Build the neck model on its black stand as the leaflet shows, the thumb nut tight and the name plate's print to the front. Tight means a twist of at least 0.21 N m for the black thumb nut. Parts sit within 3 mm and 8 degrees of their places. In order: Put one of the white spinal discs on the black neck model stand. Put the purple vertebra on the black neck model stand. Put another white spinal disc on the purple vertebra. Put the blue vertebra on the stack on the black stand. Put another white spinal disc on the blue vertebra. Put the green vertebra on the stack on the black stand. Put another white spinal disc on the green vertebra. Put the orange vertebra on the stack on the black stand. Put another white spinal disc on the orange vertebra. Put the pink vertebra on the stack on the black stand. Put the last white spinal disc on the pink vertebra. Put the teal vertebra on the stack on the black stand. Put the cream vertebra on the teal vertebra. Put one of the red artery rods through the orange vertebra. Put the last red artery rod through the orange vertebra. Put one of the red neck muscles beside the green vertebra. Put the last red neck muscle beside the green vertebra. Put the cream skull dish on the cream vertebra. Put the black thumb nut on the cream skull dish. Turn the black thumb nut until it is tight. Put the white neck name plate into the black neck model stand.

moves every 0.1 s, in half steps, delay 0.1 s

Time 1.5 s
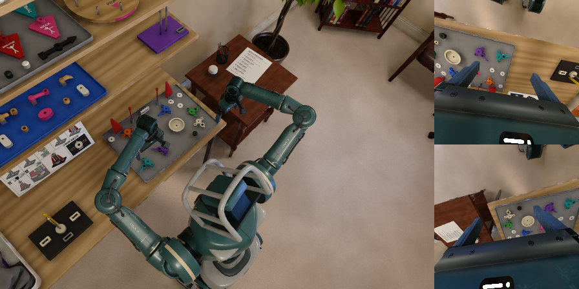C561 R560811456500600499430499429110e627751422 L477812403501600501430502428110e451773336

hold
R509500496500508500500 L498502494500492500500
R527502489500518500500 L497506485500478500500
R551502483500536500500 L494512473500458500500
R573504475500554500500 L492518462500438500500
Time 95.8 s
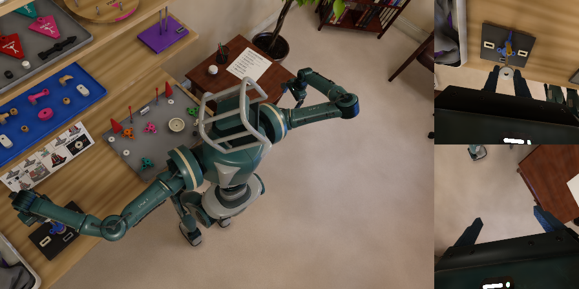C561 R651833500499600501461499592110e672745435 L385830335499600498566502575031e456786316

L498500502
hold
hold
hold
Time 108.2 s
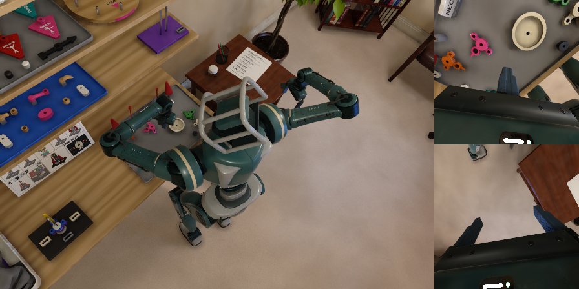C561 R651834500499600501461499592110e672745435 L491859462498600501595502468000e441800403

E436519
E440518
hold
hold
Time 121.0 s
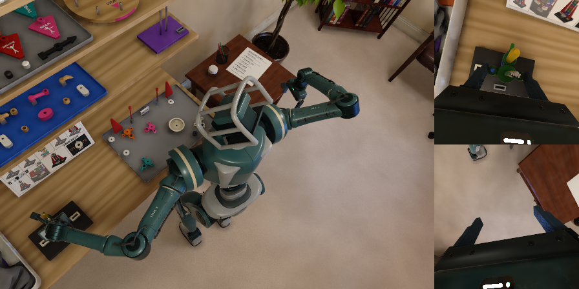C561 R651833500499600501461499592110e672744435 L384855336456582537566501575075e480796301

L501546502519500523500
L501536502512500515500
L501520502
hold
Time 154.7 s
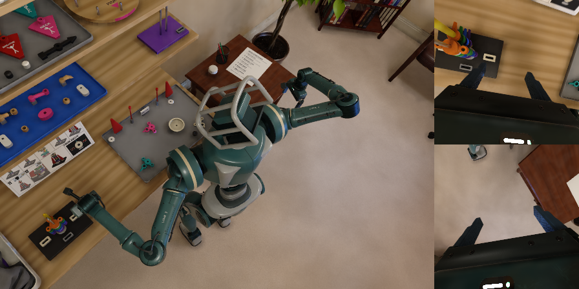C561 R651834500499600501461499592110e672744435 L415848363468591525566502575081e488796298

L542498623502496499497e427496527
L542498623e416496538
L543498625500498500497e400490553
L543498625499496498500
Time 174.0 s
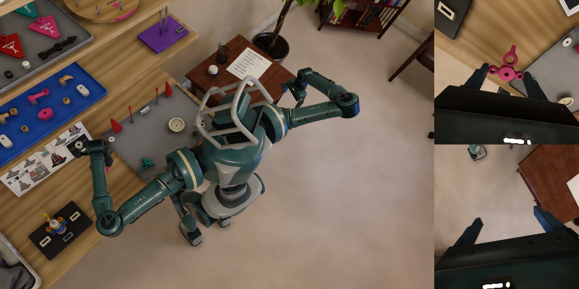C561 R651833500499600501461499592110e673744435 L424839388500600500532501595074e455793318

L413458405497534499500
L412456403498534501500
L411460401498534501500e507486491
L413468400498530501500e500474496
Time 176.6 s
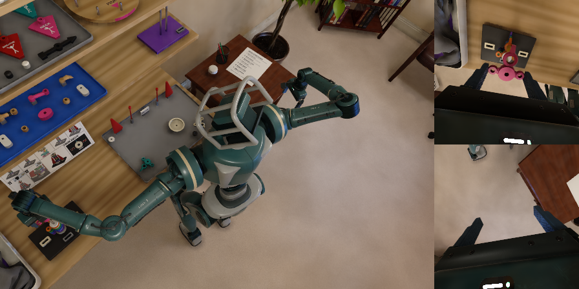C561 R651833500499600501461499592110e672744435 L384831335499600499567501574074e456789317

L500512500
L500512500
L499512498
L499510498
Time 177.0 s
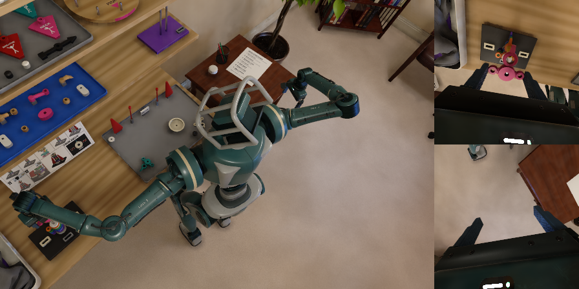C561 R651833500499600501461499592110e672744435 L384833335499600499567502574074e456790316

L500510500
L500512500
L500512500
L500510500
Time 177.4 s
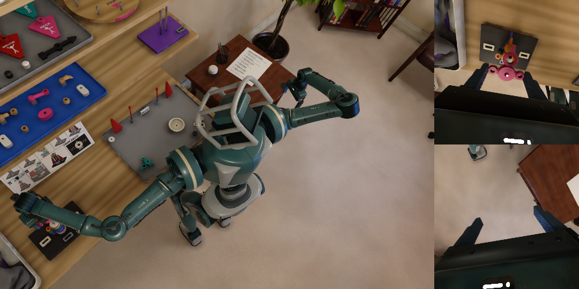C561 R651833500499600501461499592110e672744435 L384835335499600499567501574074e456790316

L499508498
L499504498
hold
hold
L499514498501500502508
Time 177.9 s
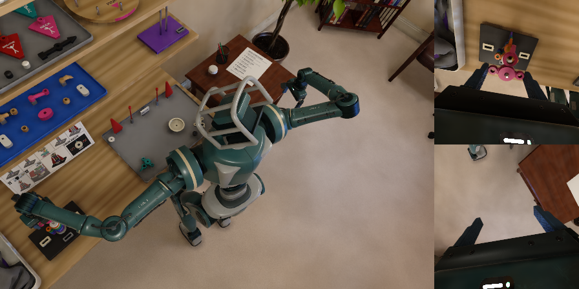C561 R651834500499600501461499592110e672744435 L384836335499600499567501574074e457790316

L499528498504500505500
L497534499511500513500
L497532499519500523500e544534469
L497530499526500531500e556542462
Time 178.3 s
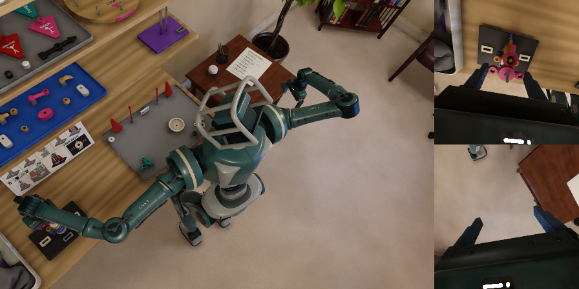C561 R651834500499600501461499592110e672744435 L384842335493600505567501574075e462793312

L496532500529500532500e561542464
L496532500527500533500e562546470
L496530500526500531500e559554480
L497530499522498524500e544544488
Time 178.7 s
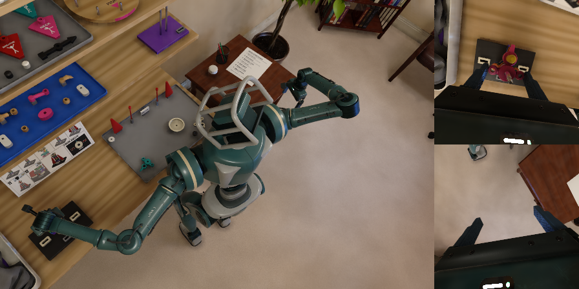C561 R651834500499600501461499592110e672744435 L384847335473594522567501574075e471800306

L497528499513498517500e529528493
L497516499505500509500e515516499
L499506498
hold
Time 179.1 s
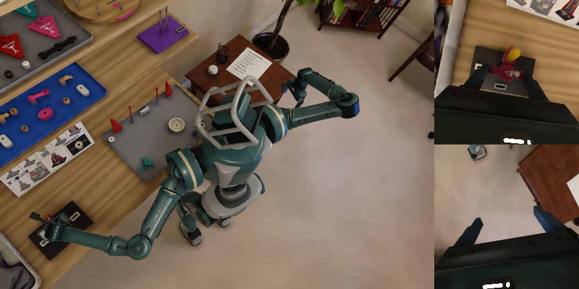C561 R651833500499600501461499592110e672744435 L384852335462587532566501575075e478807305

hold
L499502498499500498514
L499502498499500498512
hold
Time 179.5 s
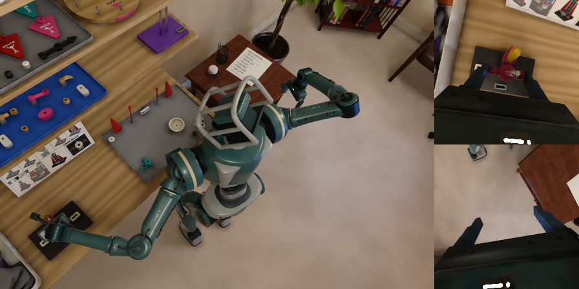C561 R651833500499600501461499592110e672744435 L384852335462587532566501575085e478807305

hold
L507494495
L521482481
L546472487497500499500
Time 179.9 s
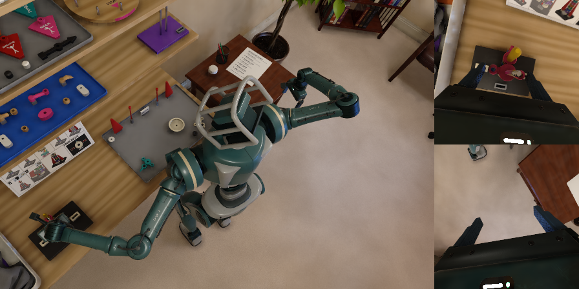C561 R651833500499600501461499592110e672744435 L385852334462587532566501575087e480807304

L573464511496500495500e555494477
L585466545493502494503e552494480
L585476573493506492500e539486483
L575490596492514490497e512484491
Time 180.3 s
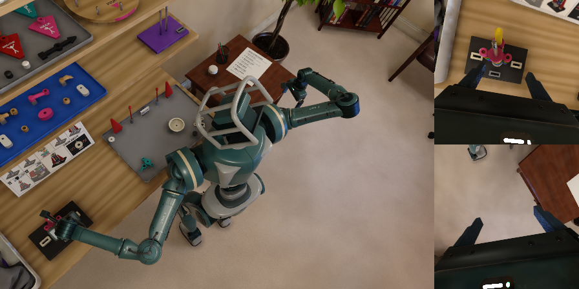C561 R651833500499600501461499592110e672744435 L400845339465589529567502574090e491805299

L557504613495526493500e485490501
L538516624498536494500e459496511
L524526628499542496497e438498521
L516530627500546500500e427494527
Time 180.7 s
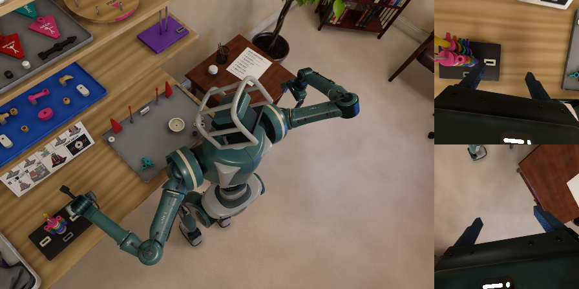C561 R651833500499600501461499592110e672744435 L411846363475592532581502559083e483803301

L515532625500546500497e421488534
L515532625502546499500e416484542
L516530627502548499497e410476551
L515530625500548500500e405462561
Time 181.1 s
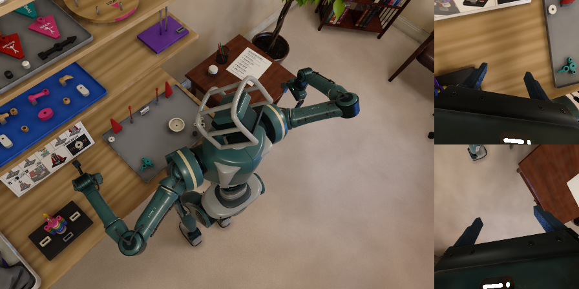C561 R651833500499600501461499592110e672744435 L415853389487592538596501528077e465799310

L514530623501546502497e399436578
L513530621502546499500e402434597
L516530622502546499497
L515528625503546501500
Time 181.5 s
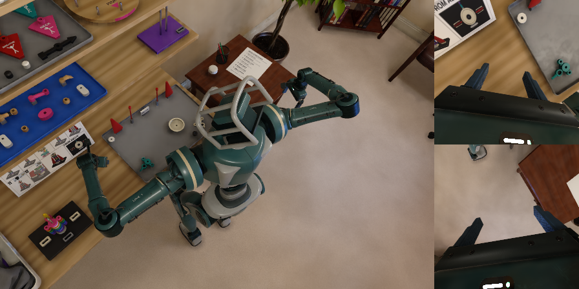C561 R651833500499600501461499592110e672744435 L418859412500592540600501498074e449790324

Re500500500 L515530625500546500497e435474635
L514534623500546500500
L514542617502544499497
L510542595503534501500
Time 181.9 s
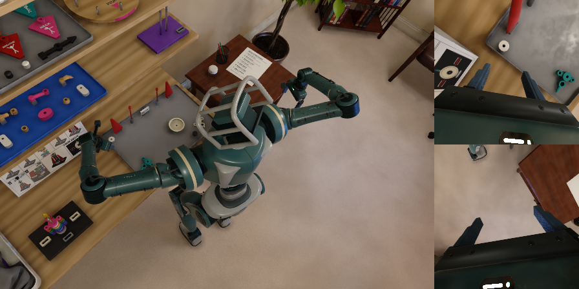C561 R651833500499600501461499592110e672744435 L422866437513592537593501465068e435784353

L506544562501522502497
L502534529501510502500
L500516511502504499497
hold
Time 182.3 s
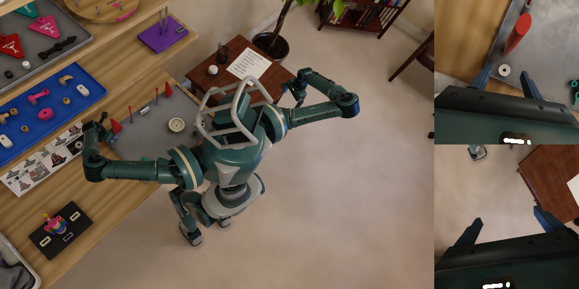C561 R651833500499600501461499592110e672744435 L424875452520592535585501448059e433788371

L498498501500500500497
hold
L499500498501500502497
hold
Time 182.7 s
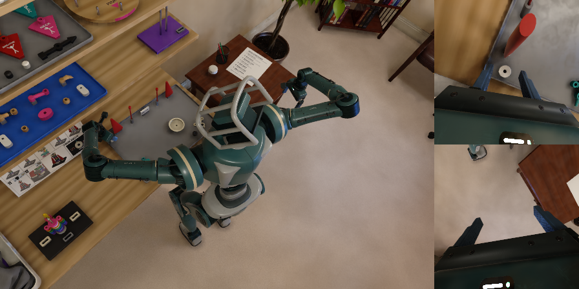C561 R651833500499600501461499592110e672744435 L424875452520591535585501448053e433788371

L500500500500500500497
hold
L500500500500500500497
hold
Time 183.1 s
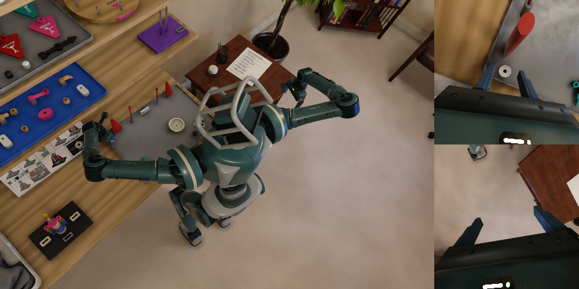C561 R651833500499600501461499592110e672744435 L424875452520591535585501448047e433788371

L500502500500498500497
L498514501
L498532501
L498540501
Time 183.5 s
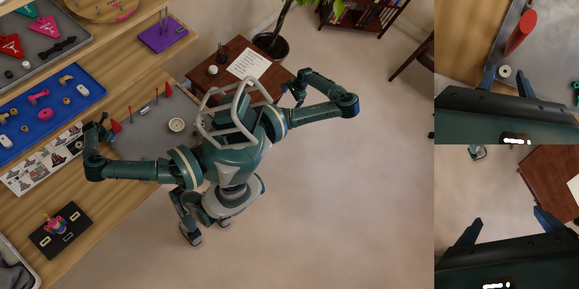C561 R651833500499600501461499592110e672744435 L423877452520591535586502448044e433790372

L502538499
L500524500
L500508500500500500503
hold
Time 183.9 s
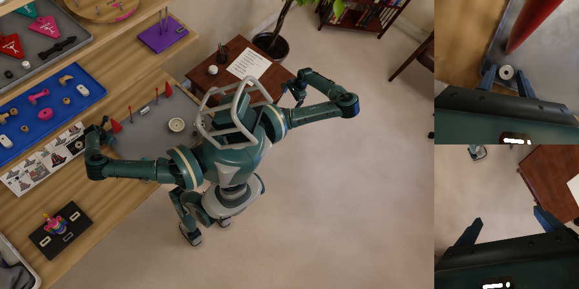C561 R651833500499600501461499592110e672744435 L423883452520591535586501448044e433793374

L500500500500500500497
hold
L500500500
hold
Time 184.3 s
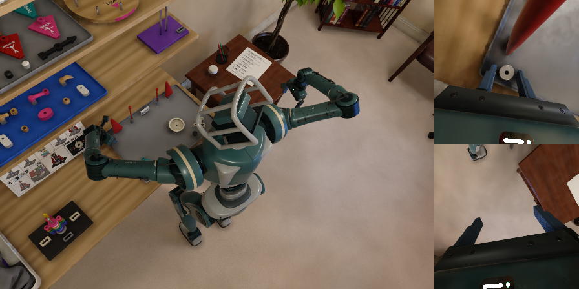C561 R651833500499600501461499592110e672744435 L423883452520591535586501448043e433793374

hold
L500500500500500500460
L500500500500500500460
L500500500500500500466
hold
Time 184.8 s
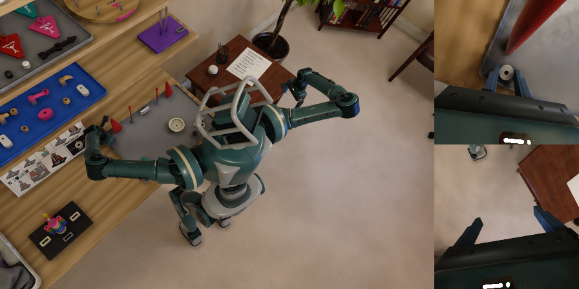C561 R651833500499600501461499592110e672744435 L423883452520591535586501448030e433793374

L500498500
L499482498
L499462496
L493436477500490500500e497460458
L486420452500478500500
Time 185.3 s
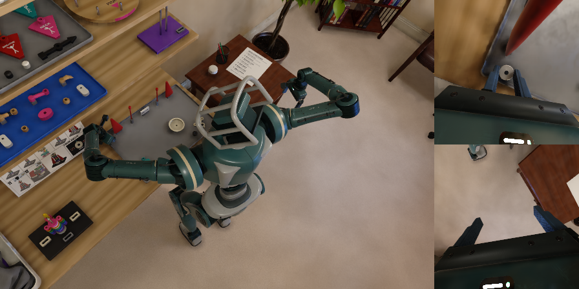C561 R651833500499600501461499592110e672744435 L423878451519591535586502449031e433788370

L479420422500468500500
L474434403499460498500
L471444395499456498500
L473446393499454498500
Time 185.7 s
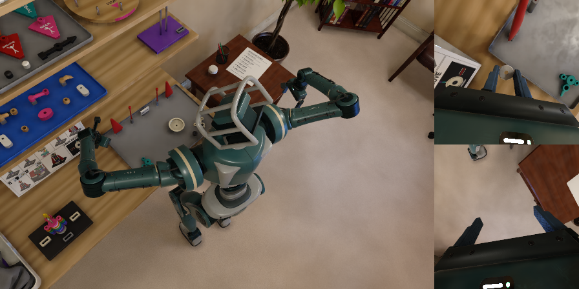C561 R651833500499600501461499592110e672744435 L418862434510591539596502473030e437784344

L470446392500454500500
L469448390500454500500
L469448390499454498500
L469448390497454499500
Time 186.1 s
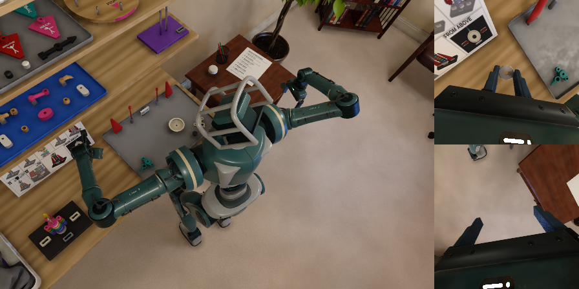C561 R651833500499600501461499592110e672744435 L413852414497591541600502502030e447788326

L469446390498454501500e565532439
L471446389498454501500e564534448
L469446388500452500500
L469446388499454498500
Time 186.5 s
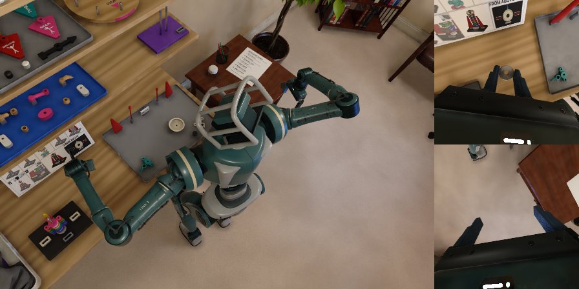C561 R651833500499600501461499592110e672744435 L406840391484591538593502536030e462795312

L465450385497456499500
L463456384498460501500e533508481
L458466383500468500500e525508486
L454476383500474500500e514504492
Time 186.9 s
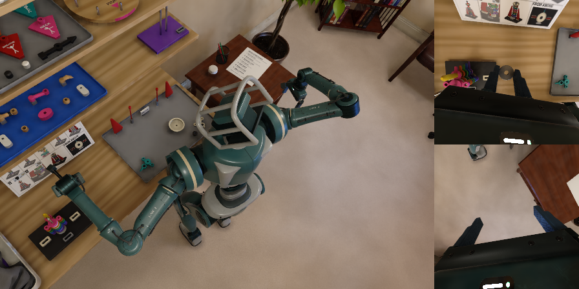C561 R651834500499600501461499592110e672744435 L397829364472591530575501566030e473798305

L450490389498482501500e505494496
L447502394498488501500e496494501
L455508414498494501500e491498505
L467508442
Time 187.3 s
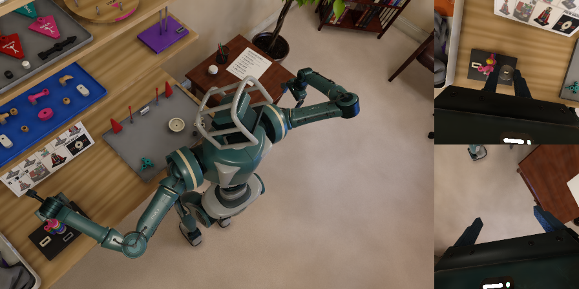C561 R651833500499600501461499592110e672744435 L387827341469591526566501575030e472798305

L482506470
L494502489
hold
hold
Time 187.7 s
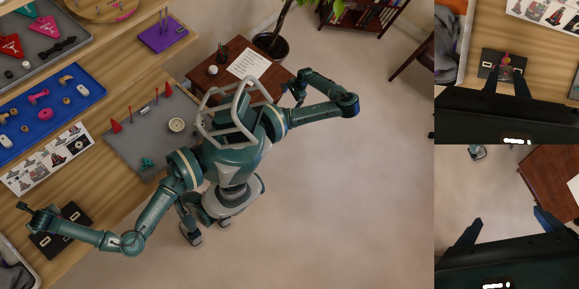C561 R651833500499600501461499592110e673744435 L384828335469592525566502575030e472797306

L498500501
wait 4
L501502502
L503504503
L503506501
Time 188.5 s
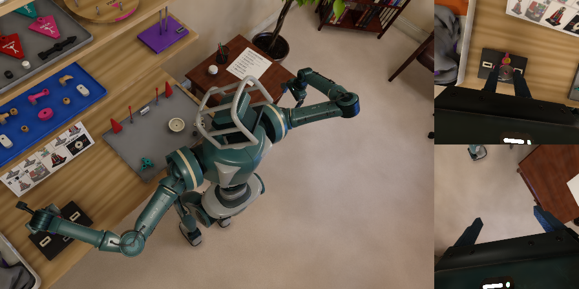C561 R651833500499600501461499592110e672744435 L384829336469592526566502575030e472797306

L500506500
L498508501
L500510500
L500510500
